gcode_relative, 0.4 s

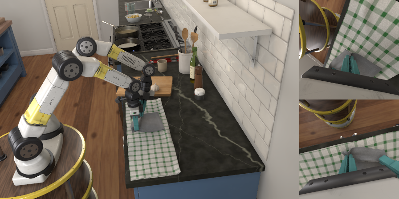R 570 72 21, 0 0 -100, -1 100 0, 4. L 601 188 26, -26 -27 -93, 91 25 -33, 4. Camera 582 -1185 939, 5 86 -51, 99 -10 -7

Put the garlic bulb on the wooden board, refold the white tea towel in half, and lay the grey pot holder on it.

T1 G91 G1 X-0.8 Y-0.2 Z-1.2 A0.0 B0.0 C0.0 S0.0
T2 G91 G1 X-0.7 Y-0.1 Z-0.7 A0.0 B0.2 C0.0 S0.0
